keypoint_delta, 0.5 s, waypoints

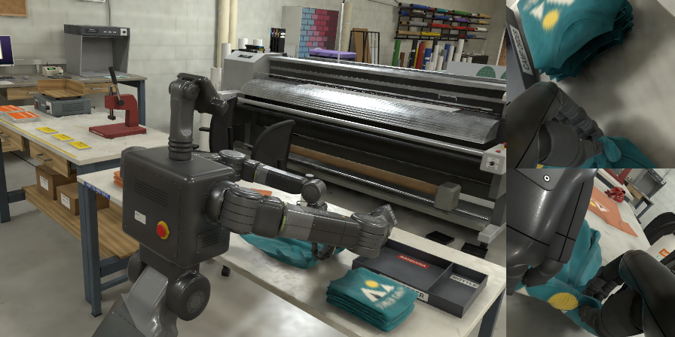R 338 728 1416, -21 96 18, -61 -27 74, 5, tips 15 42 123, 20 61 126, 4 61 126, -13 56 122, -28 57 110. L 254 727 1323, -21 96 18, -73 -28 62, 0, tips 13 -38 125, 20 -51 126, 4 -51 126, -12 -47 122, -27 -49 110. Base. Camera 778, 2 31 95, 100 -6 0

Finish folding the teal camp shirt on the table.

R510513491494498507501500500t503524488i499485495m500491496r500499500l500499500 L509513492498498503497499504t506466485i499519492m501510495r500500500l500499500 B500500500
